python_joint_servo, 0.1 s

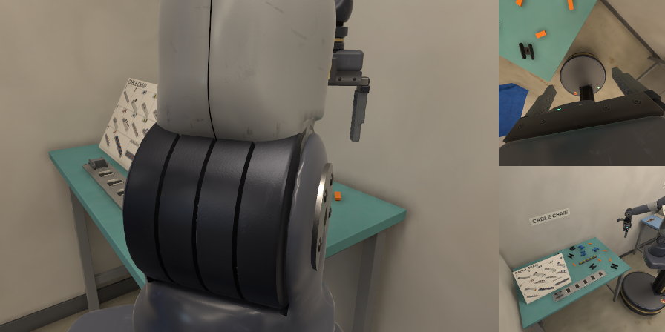R joints 18 13 103 0 64 -18, 385 -103 279, 0 0 -100, 0 -100 0, 110. Torso joints 538. Base. Camera -156 -14 414, 94 2 -33, 2 -100 1
arm.servo_j([0.306, 0.222, 1.794, 0.000, 1.125, -0.306])
arm.gripper.move(0.110)
torso.move(0.538)
base.move(0.000, 0.000, 0.000)

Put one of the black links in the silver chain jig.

base.move(-0.003, 0.064, -0.069)
